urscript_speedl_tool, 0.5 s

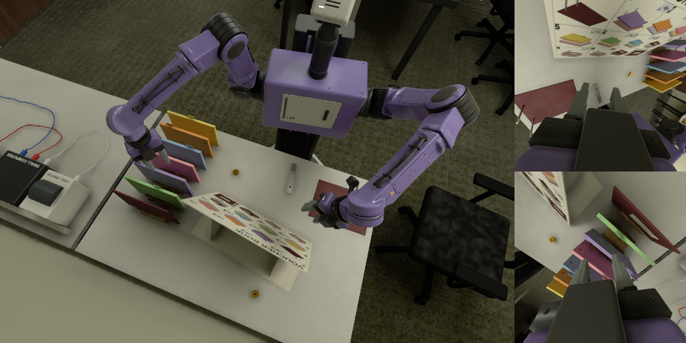R -311 790 417, 12 99 -7, -88 8 -48, 42. L 171 791 249, -41 89 22, -71 -46 54, 42. Base. Camera 1048, 1 90 44, 100 -1 0

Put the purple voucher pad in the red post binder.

speedl(in_tool([-0.091, 0.047, 0.087, 0.09, 0.17, -1.02]), a=5) # right
rq_move(140) # right
speedl(in_tool([-0.112, -0.033, 0.043, -0.75, 0.13, 0.69]), a=5) # left
rq_move(141) # left
set_base([0.000, 0.000, 0.000])
